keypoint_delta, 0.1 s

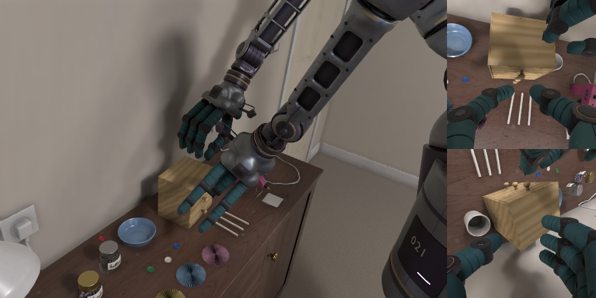R -12 604 1009, -38 82 -42, -56 -57 -60, 70, tips 0 -51 231, 37 48 234, 0 48 234, -37 48 234. L 51 625 867, -40 82 41, 45 -21 87, 28, tips 0 30 232, 37 -164 206, 0 -26 235, -37 -164 206. Camera 799, 5 51 86, 99 -10 0

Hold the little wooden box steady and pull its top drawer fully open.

R500502500502502502497497497t500500500i500500500m500500500r500500500 L499500501502500503498502495t500500500i500500500m500500500r500500500
